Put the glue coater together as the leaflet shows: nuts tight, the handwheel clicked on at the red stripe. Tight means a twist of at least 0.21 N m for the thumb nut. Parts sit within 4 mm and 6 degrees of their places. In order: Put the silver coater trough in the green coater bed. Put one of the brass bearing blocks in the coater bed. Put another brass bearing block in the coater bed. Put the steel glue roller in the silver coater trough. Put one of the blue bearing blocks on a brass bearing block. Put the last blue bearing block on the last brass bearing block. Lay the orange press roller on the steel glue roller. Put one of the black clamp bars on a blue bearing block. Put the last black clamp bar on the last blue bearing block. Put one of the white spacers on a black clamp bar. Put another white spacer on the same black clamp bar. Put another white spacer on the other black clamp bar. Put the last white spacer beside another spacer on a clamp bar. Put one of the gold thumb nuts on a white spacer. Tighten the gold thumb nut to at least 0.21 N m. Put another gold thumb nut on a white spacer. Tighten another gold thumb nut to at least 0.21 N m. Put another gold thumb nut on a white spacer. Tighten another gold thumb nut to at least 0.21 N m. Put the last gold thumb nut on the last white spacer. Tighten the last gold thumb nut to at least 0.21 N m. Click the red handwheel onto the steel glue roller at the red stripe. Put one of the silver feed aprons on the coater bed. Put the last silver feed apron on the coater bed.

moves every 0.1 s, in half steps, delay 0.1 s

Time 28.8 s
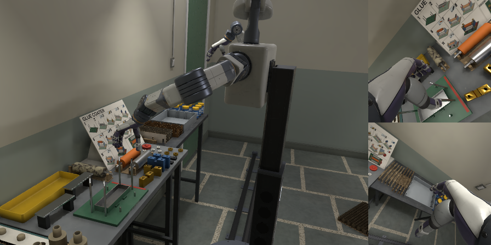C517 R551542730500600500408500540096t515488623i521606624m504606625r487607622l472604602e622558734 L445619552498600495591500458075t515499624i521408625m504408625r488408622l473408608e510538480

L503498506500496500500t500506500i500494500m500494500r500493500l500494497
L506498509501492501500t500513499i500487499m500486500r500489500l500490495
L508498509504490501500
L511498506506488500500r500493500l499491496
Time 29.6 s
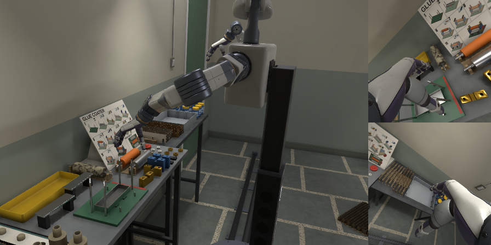C517 R551542730500600500408500540096t515488623i521606624m504606625r487607622l472604602e622558734 L449619555497600501596503473096t515511623i521395624m504394625r488394622l472396603e510539480

L524500516510472502500
L525500517510470502500
L524498516510470502500
L525498517511468503500
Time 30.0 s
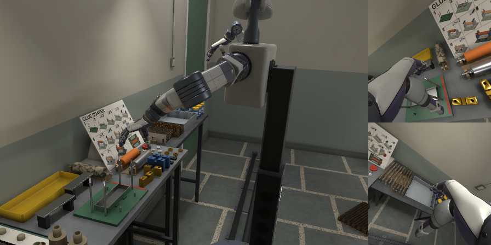C517 R551542730500600500408500540096t515488623i521606624m504606625r487607622l472604602e622558734 L454618559495600507600506495096t515511623i521395624m504394625r488394622l472396602e509543481

L525500517511468503500
L524502516510468502500
L520504514510470502500
L517506512511470503500
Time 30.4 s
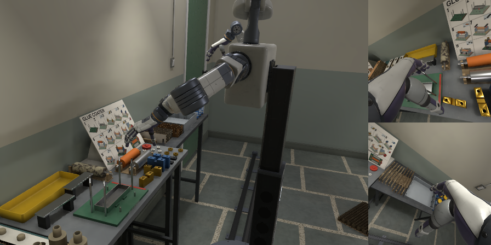C517 R551542730500600500408500540096t515488623i521606624m504606625r487607622l472604602e622558734 L459618562490599513598507519096t515511623i521395624m504394625r488394622l472396602e507549483

L515510510511468503500
L514516509510468502500
L511520506510468502500
L508522503508468503500
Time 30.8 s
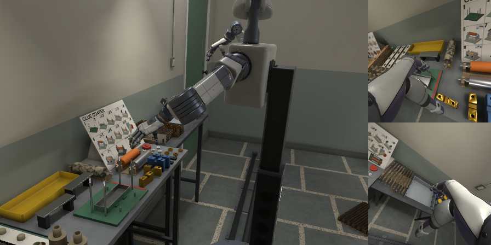C517 R551542730500600500408500540096t515488623i521606624m504606625r487607622l472604602e622558734 L462621565485597519591506541096t515511623i521395624m504394625r488394622l472396602e505558487

L507526501508468503500
L506530500511468503500
L504530499511468503500e497532517
L503530497510470502500
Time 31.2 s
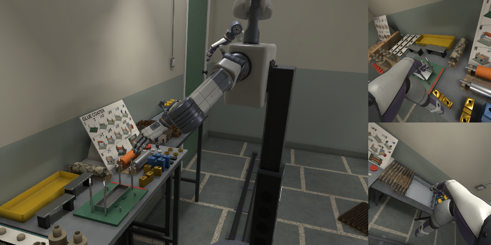C517 R551542730500600500408500540096t515488623i521606624m504606625r487607622l472604602e622558734 L463626565478595522578504562096t515511623i521395624m504394625r488394622l472396602e505566490

L501528499510470502500
L501532499508470503500
L503544500507472504500
L503558500507476504500
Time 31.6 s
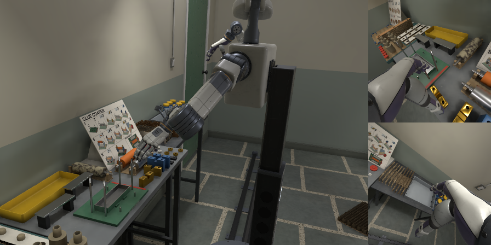C517 R551542730500600500408500540096t515488623i521606624m504606625r487607622l472604602e622558734 L463633565471593522563501578096t515511623i521395624m504394625r488394622l472396602e506574495

L503562500504478504500
L501558501501480504500
L501548501501484504500
L503540500503488503500
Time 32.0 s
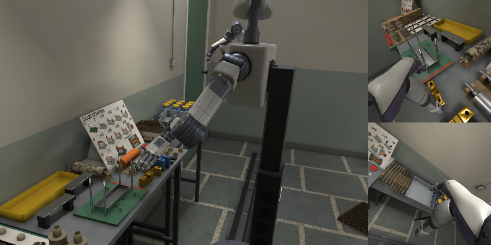C517 R551542730500600500408500540096t515488623i521606624m504606625r487607622l472604602e622558734 L463645565465591520550500587096t515511623i521395624m504394625r488394622l472396602e509583500

L503530500501490501500
L501522501501492501500e500510511
Le497502506
hold
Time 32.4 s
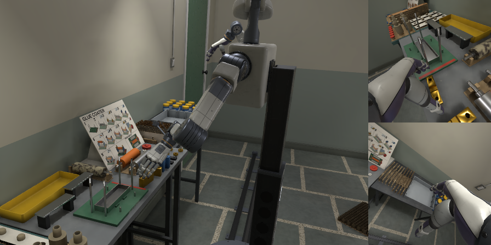C517 R551542730500600500408500540096t515488623i521606624m504606625r487607622l472604602e622558734 L463651565462591519544500590096t515511623i521395624m504394625r488394622l472396602e510586502

L500500500
hold
L500502500
L500506500
L500512500
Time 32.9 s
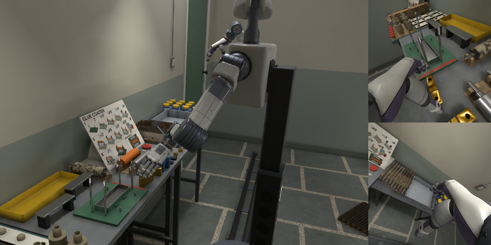C517 R551542730500600500408500540096t515488623i521606624m504606625r487607622l472604602e622558734 L463652565462591519544500590096t515511623i521395624m504394625r488394622l472396602e510586502

L501518499
L501522499
L501524499
L500524500
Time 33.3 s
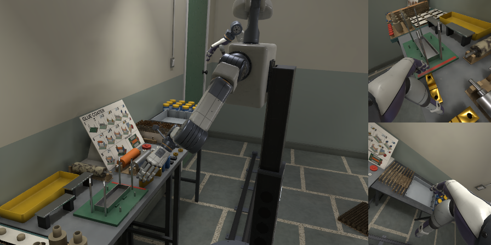C517 R551542730500600500408500540096t515488623i521606624m504606625r487607622l472604602e622558734 L464656565462591519544500590096t515511623i521395624m504394625r488394622l472396602e511587503

L500522500
L501518499
L501514499
L500510500
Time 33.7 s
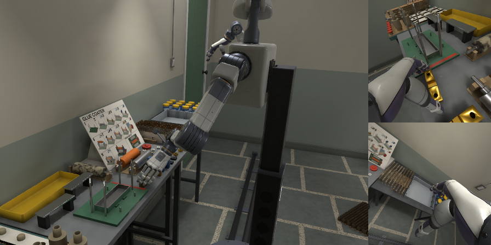C517 R551542730500600500408500540096t515488623i521606624m504606625r487607622l472604602e622558734 L464660564462591519544500590096t515511623i521395624m504394625r488394622l472396602e512589504

hold
L500502500
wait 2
Lt500491501i500507501m500506500r500505500l500504502
Lt500486501i500514501m500512500r500511500l500508504
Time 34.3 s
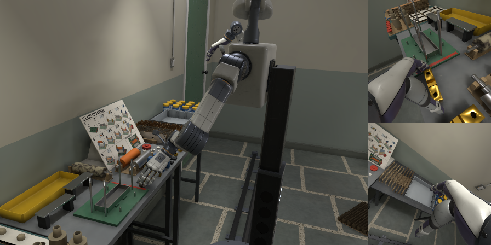C517 R551542730500600500408500540096t515488623i521606624m504606625r487607622l472604602e622558734 L464661564462591519544500590096t515511623i521395624m504395625r488395622l472396602e512589504

Lm500512500r500511500
Lt500499500i501500500m500499500l500505503
Lt500487502i500505501m500500501
Lt501473501i499513502m500505500
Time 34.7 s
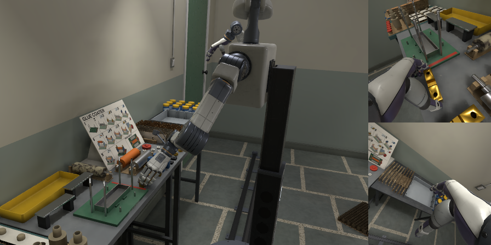C517 R551542730500600500408500540096t515488623i521606624m504606625r487607622l472604602e622558734 L464661565462591519544500590086t515504624i521403625m504402625r488406622l472404607e512589504

Lt502462499i499520502m500509500
Lm500509500
Lt502465498i499522501m500511500r500502500l500502501
Li499523501
hold
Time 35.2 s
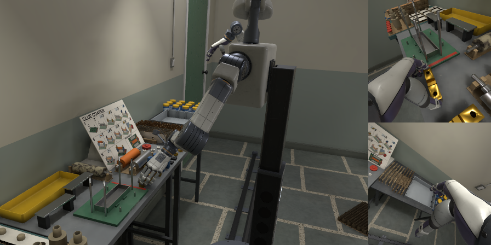C517 R551542730500600500408500540096t515488623i521606624m504606625r487607622l472604602e622558734 L464661565462591519544500590082t515500625i521403625m504402626r488408622l472407608e512589504

L499498499
L499492499
L499482499
L500468500
L500456503e487482490
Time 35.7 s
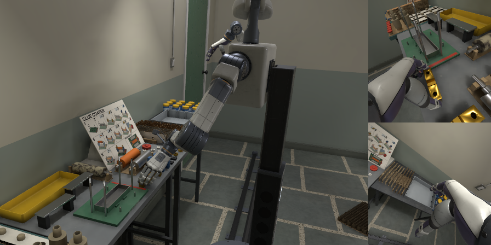C517 R551542730500600500408500540096t515488623i521606624m504606625r487607622l472604602e622558734 L464659564462591519544500590082t514500625i520403625m504402626r488408622l472407608e511588503

L500444503500502500500
L500442503500506500500
L500448500500516500500
L499454501500524500500
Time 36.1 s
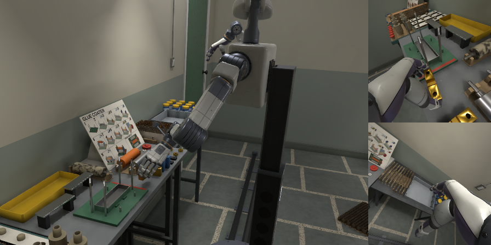C517 R551542730500600500408500540096t515488623i521606624m504606625r487607622l472604602e622558734 L463648565463591520547500588082t514500625i520403625m504402626r488408622l472407608e509583500

L496452499500530500500
L494448497500532500500
L493444496500534500500
L493444496501534501500t504465498
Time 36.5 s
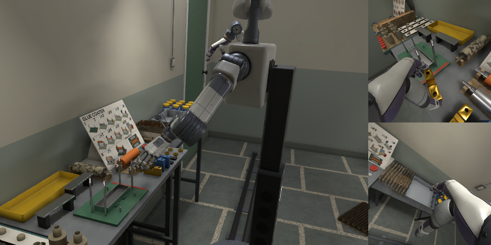C517 R551542730500600500408500540096t515488623i521606624m504606625r487607622l472604602e622558734 L462639565469591527565500576082t514500625i520403625m504402626r488408622l472407608e508572492

L493444496501534501500
L493442496500534500500
L493442499500536500500
L493446499500536500500
